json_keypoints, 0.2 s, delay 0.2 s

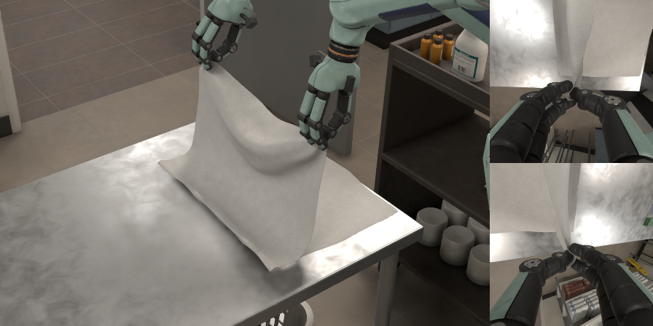R 864 -249 276, 40 19 -90, 62 66 42, 0, tips 0 -7 177, 15 5 179, -15 9 178. L 567 58 277, 17 17 -97, -69 -68 -25, 0, tips 0 8 176, 15 -6 179, -15 -1 177. Camera 483 1478 1191, 14 -81 -57, -99 -17 0
{"right": {"points": [816.3, -271.7, 383.9, 857.9, -255.1, 272.1, 870.4, -241.9, 280.5], "thumb": [0.0, -6.6, 177.3], "index": [15.2, 5.4, 178.8], "middle": [-15.2, 8.9, 178.3]}, "left": {"points": [545.8, 37.3, 393.4, 559.7, 51.4, 274.6, 573.5, 65.1, 279.6], "thumb": [0.0, 8.3, 176.3], "index": [15.2, -6.3, 179.1], "middle": [-15.2, -1.1, 177.2]}}

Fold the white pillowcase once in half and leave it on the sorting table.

{"right": {"points": [806.8, -286.5, 367.0, 846.0, -268.4, 254.6, 858.8, -255.1, 263.0], "thumb": [0.0, 19.6, 162.3], "index": [15.2, -15.1, 168.5], "middle": [-15.2, -11.4, 168.4]}, "left": {"points": [530.2, 22.9, 373.8, 546.4, 38.6, 255.5, 560.4, 52.5, 261.0], "thumb": [0.0, -16.4, 162.8], "index": [15.2, 15.6, 168.2], "middle": [-15.2, 15.8, 168.0]}}
